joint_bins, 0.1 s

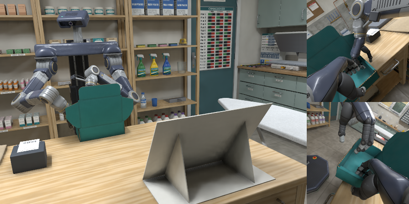R joints 30 59 -59 68 88 -94 -57, 489 -100 911, -20 0 -98, -3 100 1, 35, tips 15 22 124, 21 72 125, 5 72 125, -13 72 122, -27 74 109. L joints 9 43 -63 118 12 -101 56, 410 -41 978, 8 -16 -98, -97 22 -11, 50, tips 15 -14 124, 21 -79 125, 4 -79 125, -12 -80 121, -27 -82 109. Torso joints 577. Base. Camera 1773 -190 1347, -90 36 -25, 38 92 -3

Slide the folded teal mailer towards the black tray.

128 126 127 127 127 130 126 66 128 129 127 128 131 128 129 132 128 128 126 128 128 128 128 113 131 129 120 118 120 144 132 128 128 128 128 128 128 128 128 128 128 128 128 128 128 128 128 128 128 128
